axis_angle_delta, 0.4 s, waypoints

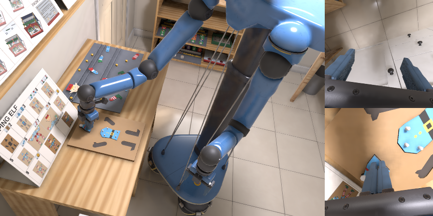R 650 -218 36, 0 0 -100, -21 98 0, 5. L 408 303 53, 3 1 -100, -26 97 0, 94. Base. Camera 964 578 1120, -47 -49 -74, -80 58 13

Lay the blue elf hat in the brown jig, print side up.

right position: 0.0 0.0 -0.7; rotation: 0.64 -0.10 0.76 0.3; gripper: 0.0
left position: 0.0 0.0 0.0
base: 0.0 0.0 0.0
